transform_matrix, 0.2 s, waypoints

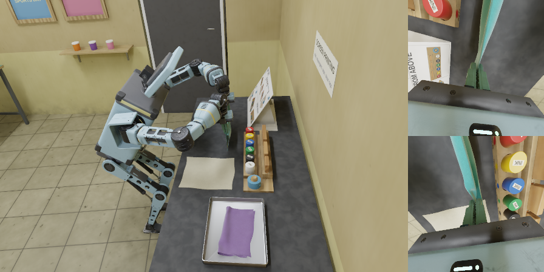R 587 -110 146, 14 0 -99, 99 0 14, 3. L 590 103 146, 14 0 -99, -99 0 -14, 3. Base. Camera 707 -1500 1112, -14 80 -58, 99 12 -9
right matrix: 0.003 0.990 0.143 0.587 1.000 -0.003 0.003 -0.110 0.003 0.143 -0.990 0.146; gripper: 0.003
left matrix: -0.001 -0.991 0.137 0.590 -1.000 0.001 0.003 0.103 -0.003 -0.137 -0.991 0.146; gripper: 0.003
base: 0.000 0.000 0.000

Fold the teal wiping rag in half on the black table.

right matrix: 0.003 0.989 0.151 0.574 1.000 -0.003 0.003 -0.109 0.003 0.151 -0.989 0.134; gripper: 0.002
left matrix: -0.001 -0.988 0.154 0.576 -1.000 0.001 0.003 0.104 -0.003 -0.154 -0.988 0.134; gripper: 0.006
